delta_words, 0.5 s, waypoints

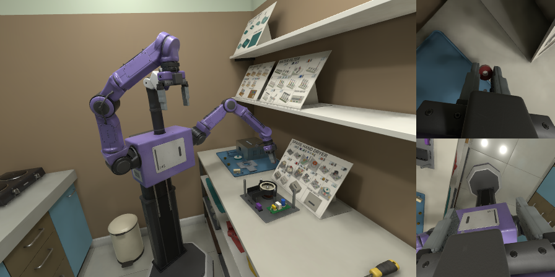R -134 84 742, 0 100 0, -71 0 -70, 94. L 424 595 1246, 25 95 -19, -62 1 -78, 21. Base. Camera 682, -2 30 95, 100 8 0

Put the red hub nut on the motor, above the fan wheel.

R right 1 tipaway 0 L left 116 up 36 near 175 ccw 18 close 8 B500500500
